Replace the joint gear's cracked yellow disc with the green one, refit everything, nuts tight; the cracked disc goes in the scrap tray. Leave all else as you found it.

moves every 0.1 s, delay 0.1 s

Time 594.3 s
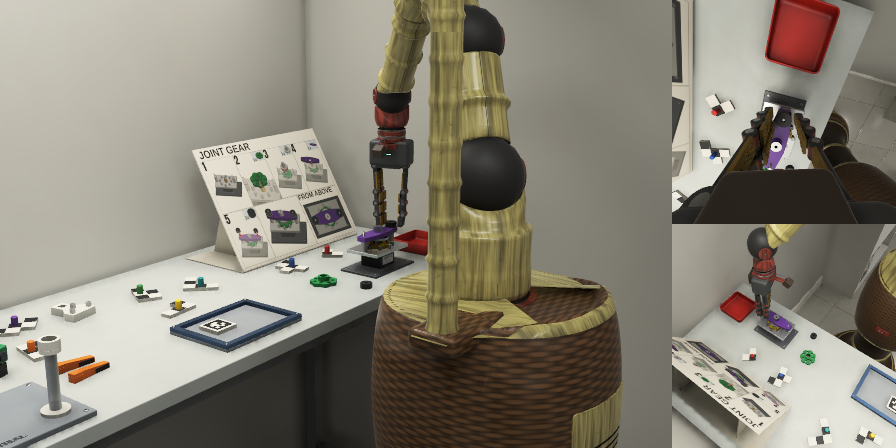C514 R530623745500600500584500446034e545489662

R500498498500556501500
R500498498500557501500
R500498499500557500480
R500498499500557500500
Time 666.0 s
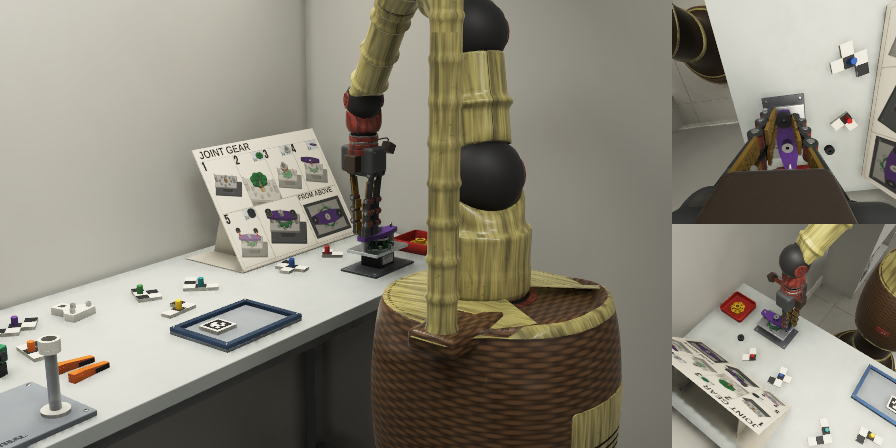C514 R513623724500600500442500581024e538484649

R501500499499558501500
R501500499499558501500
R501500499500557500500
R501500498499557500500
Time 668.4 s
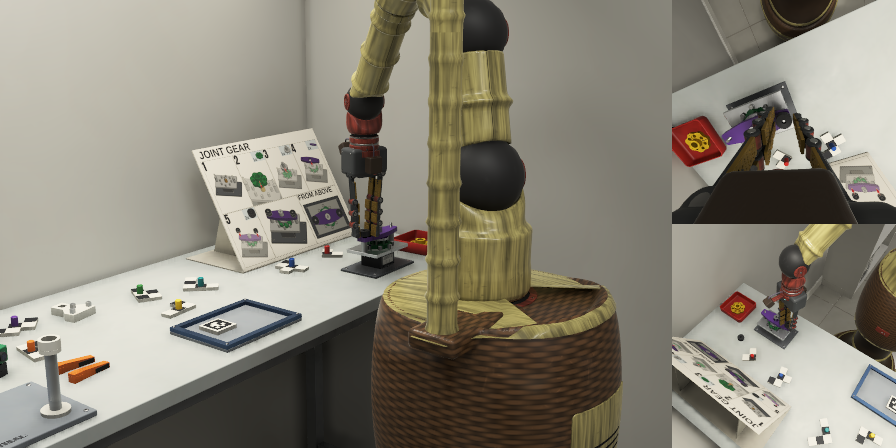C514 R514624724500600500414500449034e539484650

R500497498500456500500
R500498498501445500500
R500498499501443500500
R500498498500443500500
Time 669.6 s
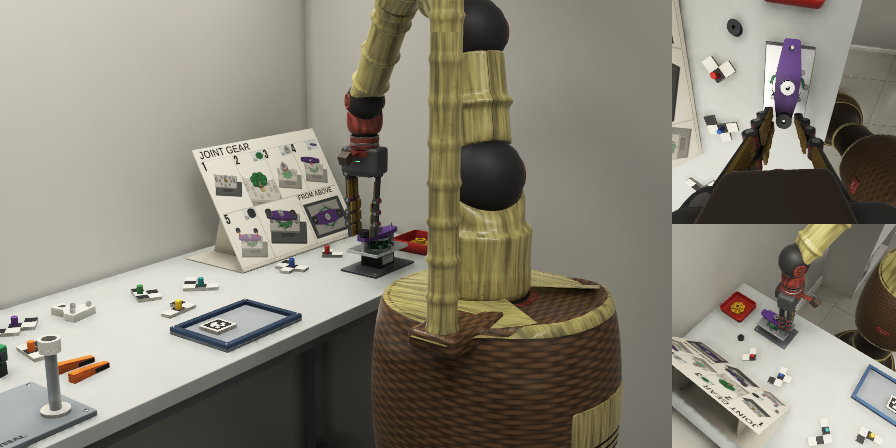C514 R514624724500600500596500471034e539484649

R500498498500443500500
R500498499500443499500
R500498500501443500500
R500499499501443500500
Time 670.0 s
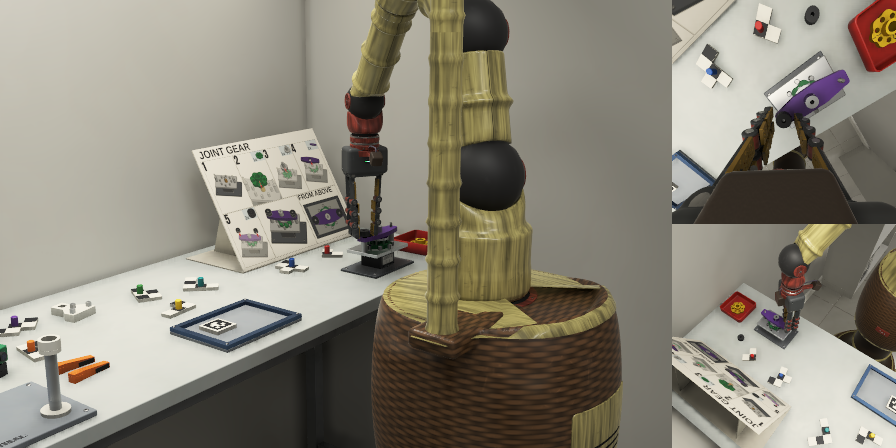C514 R514623724500600500586500551034e539484650

R501498498501444500500
R500498498501444500500
R500498498501443500500
R500499499500443499500
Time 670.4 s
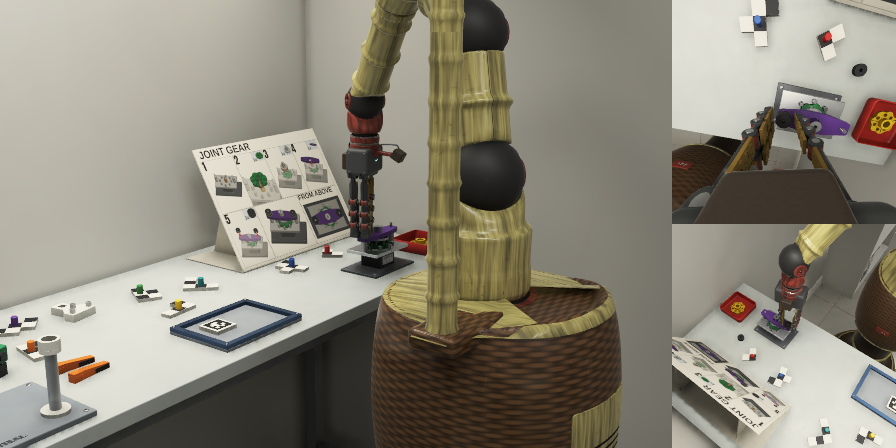C514 R514623724499600500520500598034e539484649

R500498499500443499480
R500498499501443500500
R500498498501447501500
R501498498500466500500
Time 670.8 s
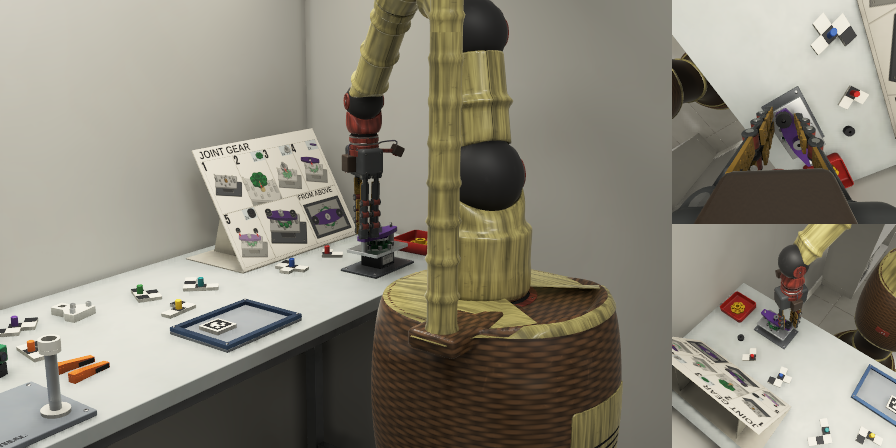C514 R514623724500600500449500586034e539484650

R500498499500491500500
R501498498500521500500
R501498498500545500500
R501498498500556500500
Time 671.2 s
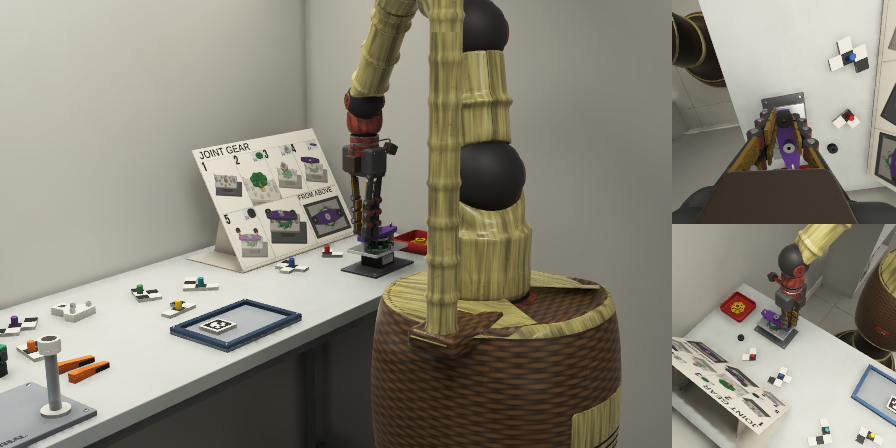C514 R514623724500600500442500582024e539484649

R500498498500558500500
R500498498499557500500
R500498499499556500500
R500498499499557500500
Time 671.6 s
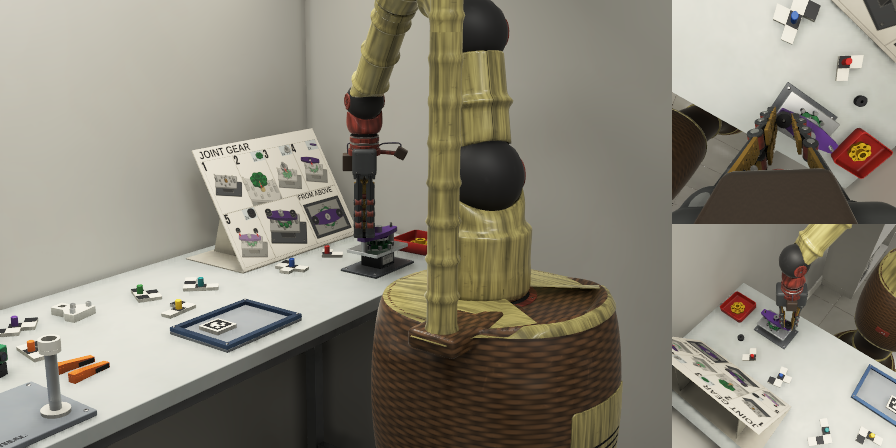C514 R514623724500600500522500598024e539484649

R500498499499557500500
R500498499499557501500
R500498499500557501500
R500498499500557501500
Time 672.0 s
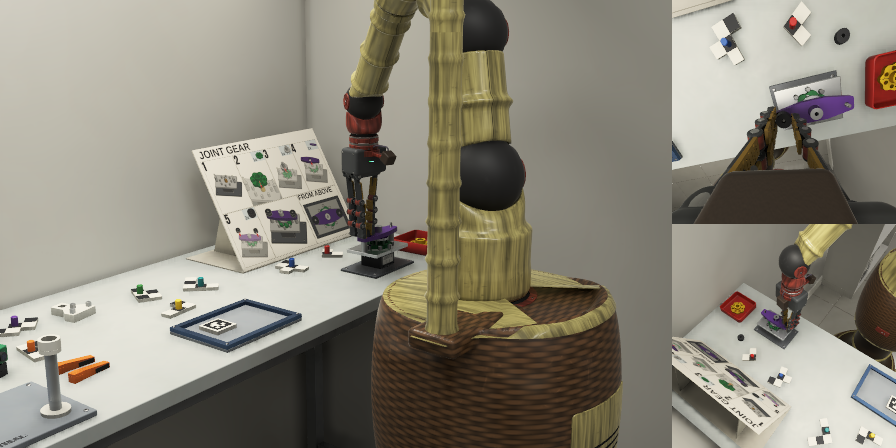C514 R514623724500600500581500558024e538484650

R500498499500557501500
R500498499500557501500
R501498499500557501500
R501498499500557501500
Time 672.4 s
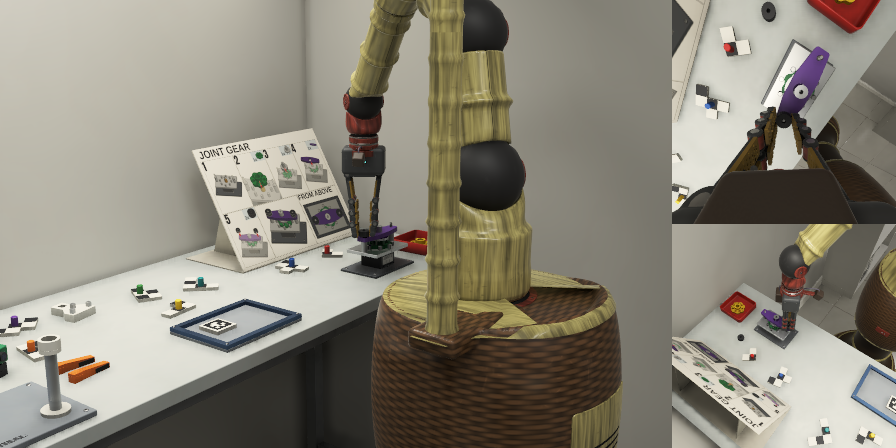C514 R514624724500600500598500478024e538484650

R501498499500557501500
R501498499500557501500
R501498499500557500500
R501498499500557500500
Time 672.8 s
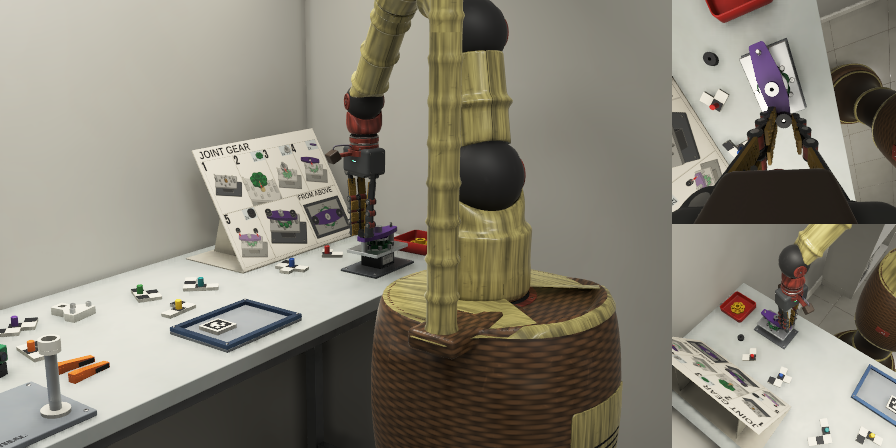C514 R514624724500600500540500408024e539484650

R501498499500557500500
R501498499500557500500
R501498499499557500510
R501498499499557500500
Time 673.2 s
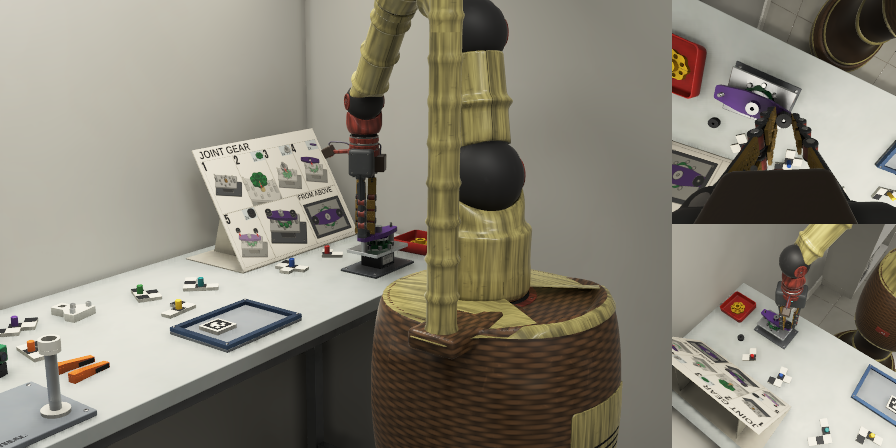C514 R514624724500600500459500409024e539484650

R501498499500553500500
R501498499500534500500
hold
hold
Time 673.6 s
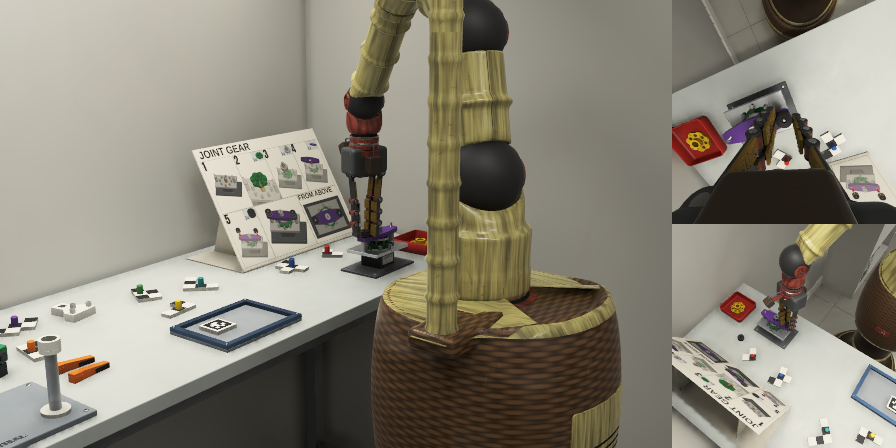C514 R514623724500600501414500448030e539484649

R500499498
hold
R500498498500500500500
hold
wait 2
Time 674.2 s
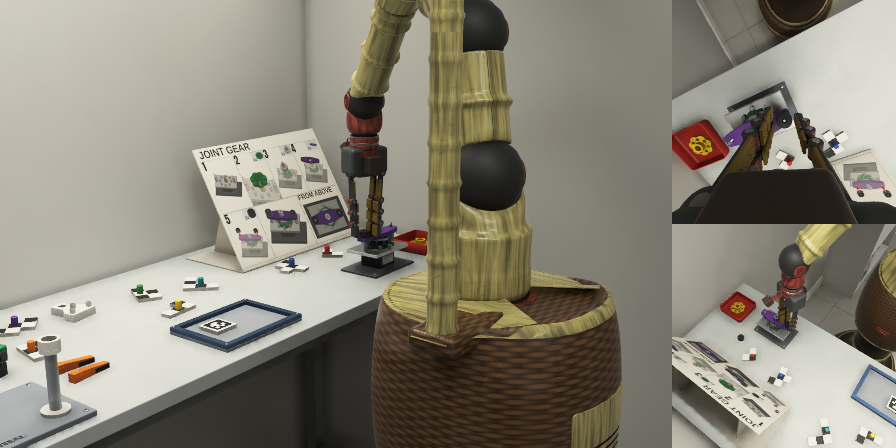C514 R514624724500600500414500450034e539484650

R500499499500477500500
R500499498500454500500
R500498498501444500500
R500498498501443500500
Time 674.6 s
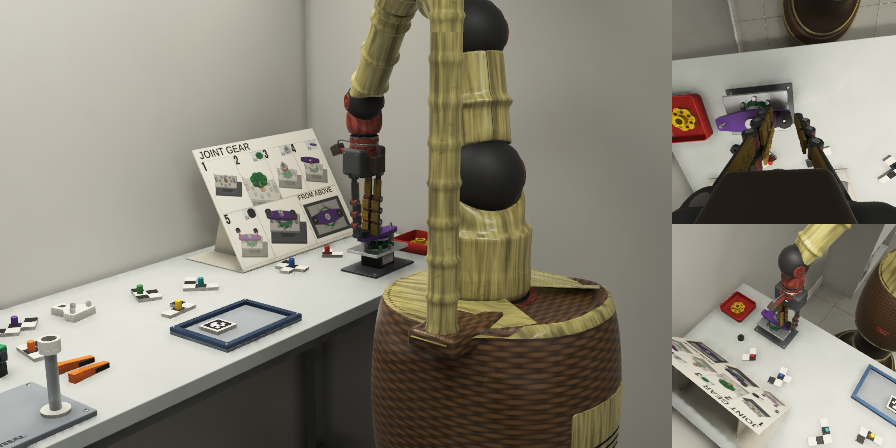C514 R514624724500600500451500413034e539484650

R501498499500443500500
R501498499500443500500
R500498499501443500500
R500498498501443500500
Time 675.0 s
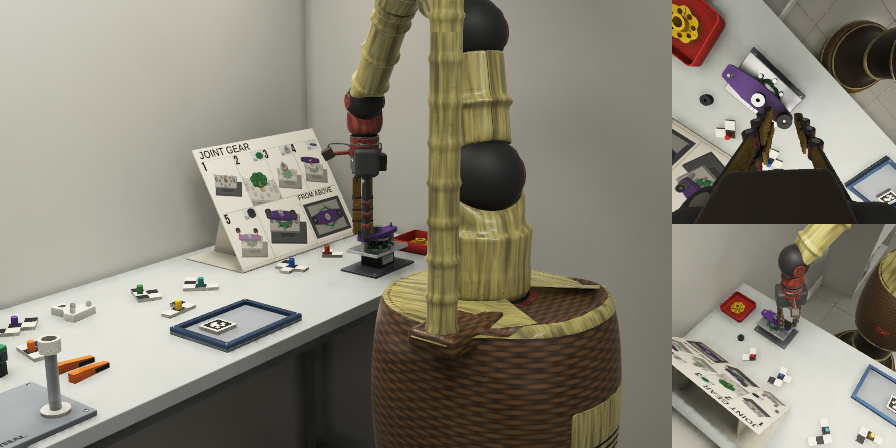C514 R514624724500600500532500405034e539484650

R500498498500443500500
R500498499500443500500
R500499499501443500500
R500499499501443500500
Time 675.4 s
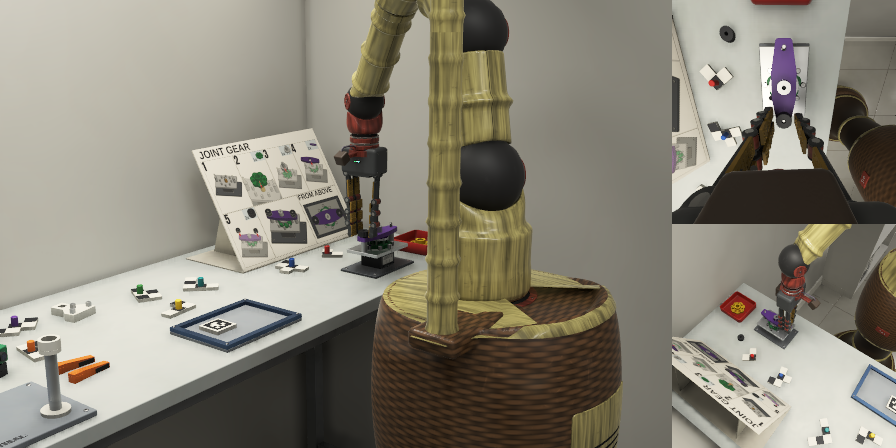C514 R514624724500600500587500451034e539484650

R501498498500443500500
R501498499500443500500
R500498499501443500500
R500498499501443500500
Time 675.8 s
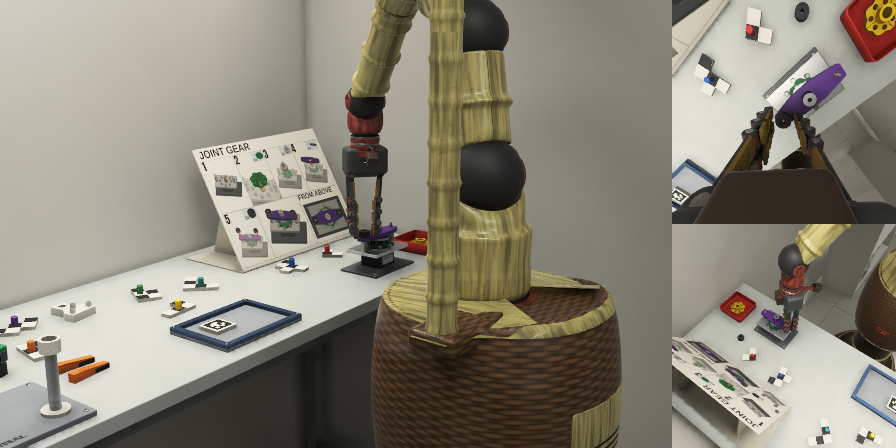C514 R514624724499600500591501542034e539484650

R500498498501443500500
R500498498501444500500
R500498499501444500500
R500498499501443499500
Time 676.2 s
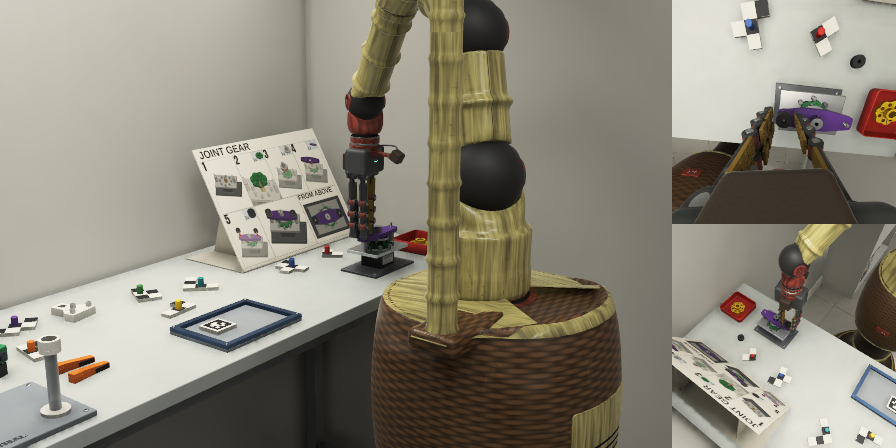C514 R514624724499600500530500595034e539484650

R500499499501443499500
R500498498501443500480
R500498498500443500500
R500498499500447500500
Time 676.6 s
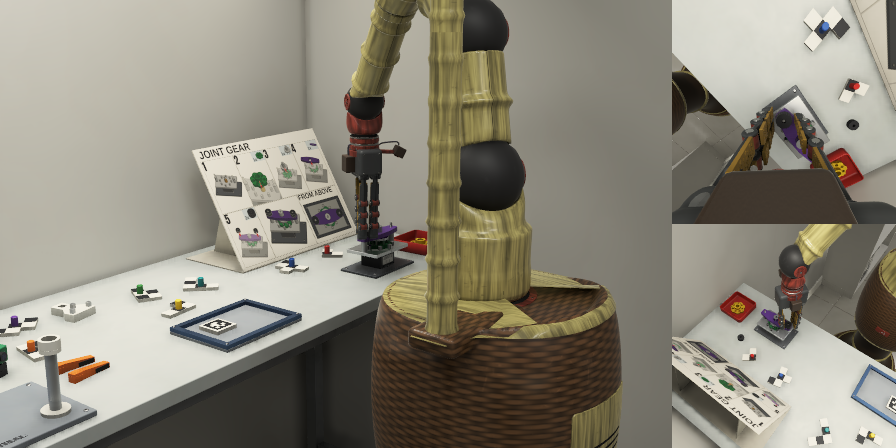C514 R514624724500600500449500586034e539484649

R500499499500466500500
R500498499501491500500
R500498498500521500500
R501498498500545500500
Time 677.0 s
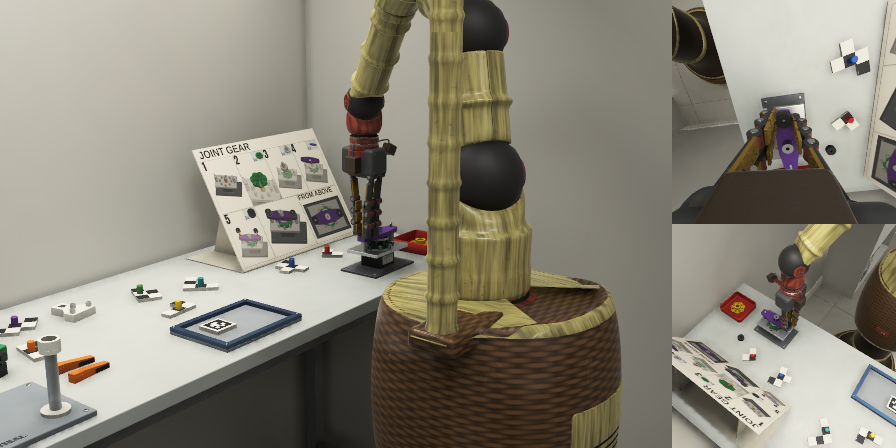C514 R514624724500600500435500576025e539484650

R501498498500556500500
R500498498500557500500
R500498498500557500500
R500498498499557501500
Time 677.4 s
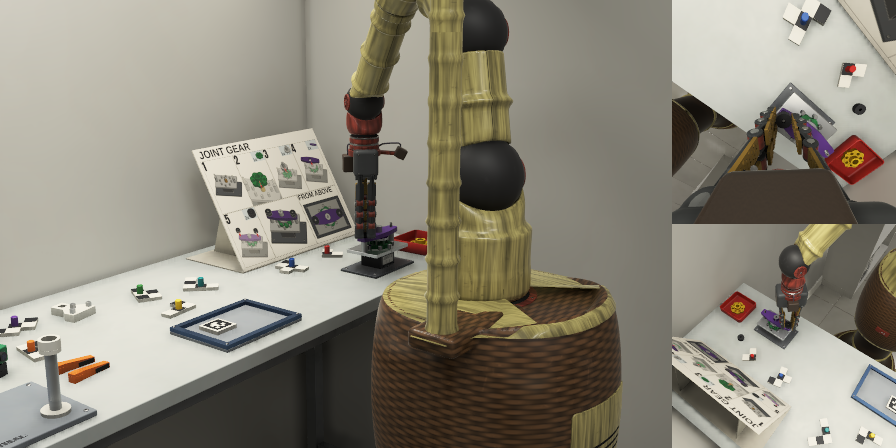C514 R514624724500600500512499599024e538484649

R500498499499557501500
R500498499499557500500
R500498499499557500500
R500498499500557501500
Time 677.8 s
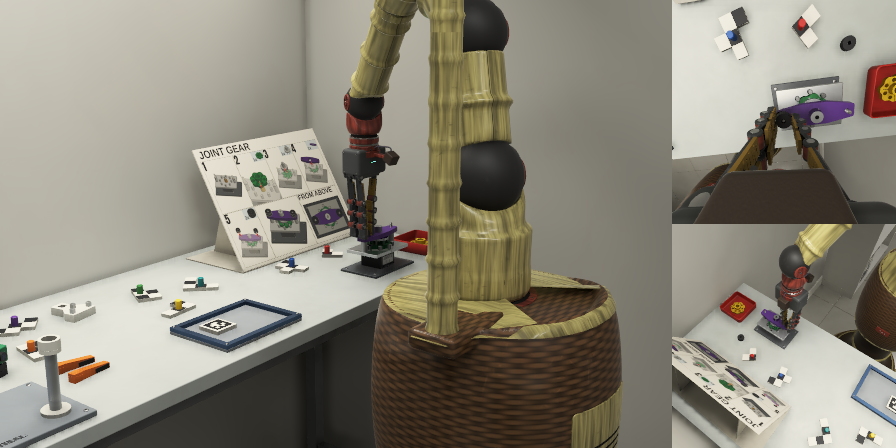C514 R514624724501600500582500558024e538484650

R500498499500557501500
R500498499500557501500
R500498499500557501500
R500498499500557501500
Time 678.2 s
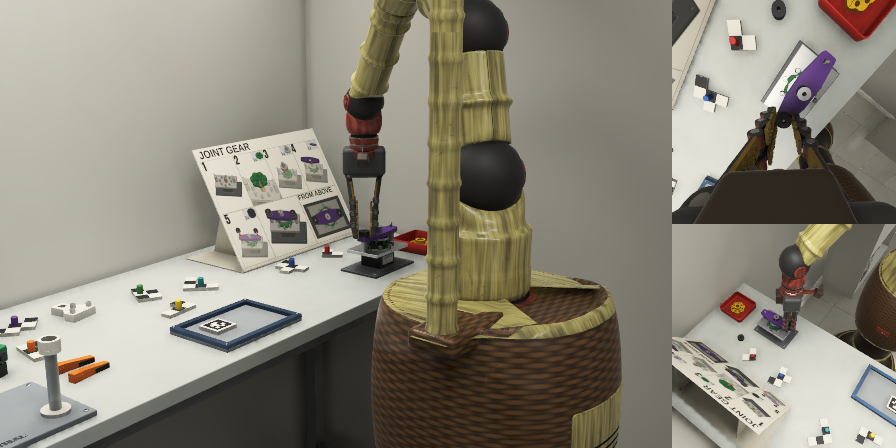C514 R514624724500600500598500478024e538484650

R500498500500557501500
R501498500500557501500
R501498500500557500500
R501498500500557500500
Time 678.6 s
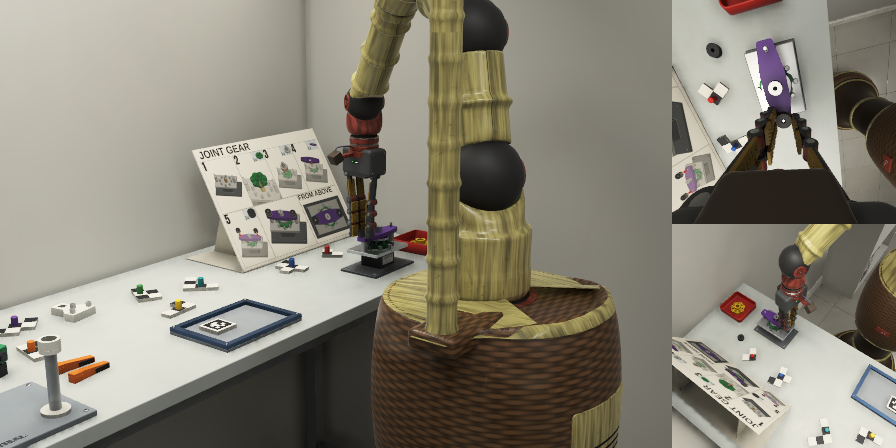C514 R514624724500600500549500413024e539484650

R501498499500557500500
R501498499500557500500
R501498499500557500500
R501498499499557500510
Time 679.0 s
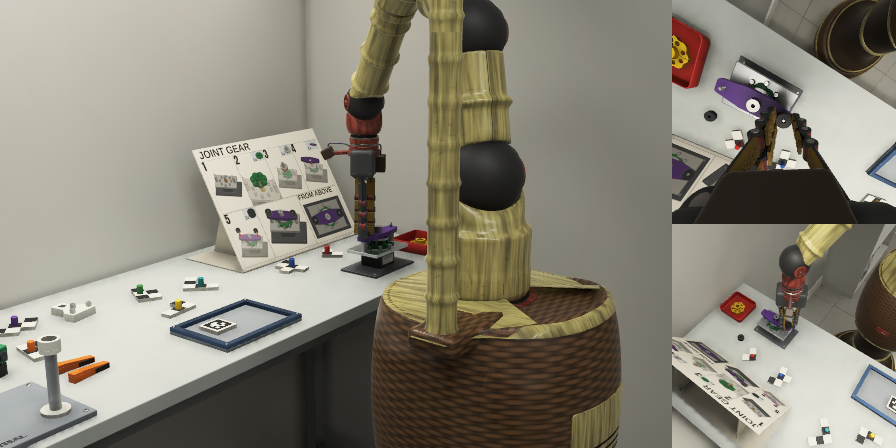C514 R513624724500600500468500405024e538484650

R501498499499557500500
R501498499499553500500
R501498499500533500500
R502498499500513500500
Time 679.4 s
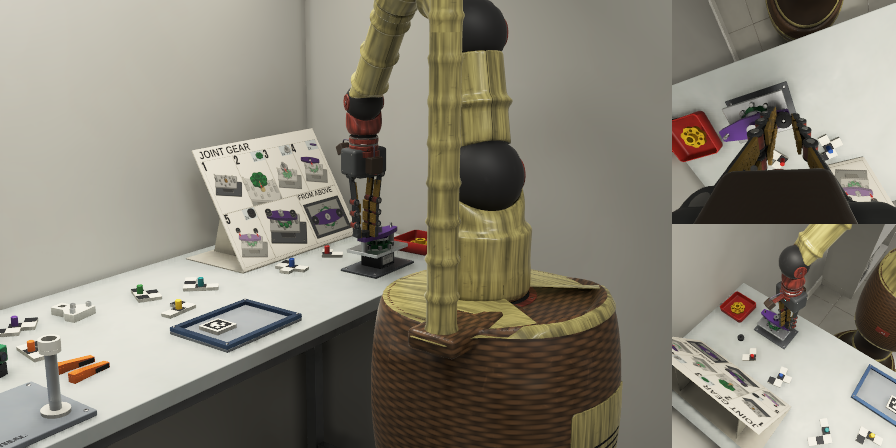C514 R514624724500600500415500448027e538484650

R501498498
hold
hold
hold
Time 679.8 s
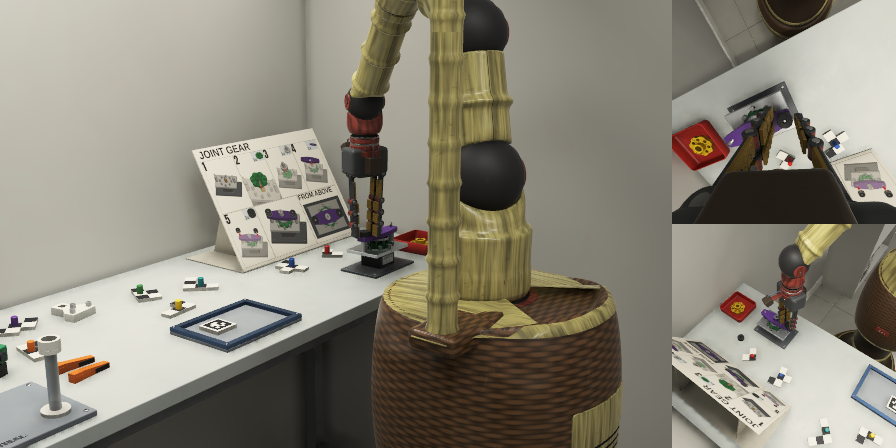C514 R514624724500600500413500450034e539484650

hold
R500499499500476500500
R500499499500453500500
R500498499501444500500
R500498498501443500500
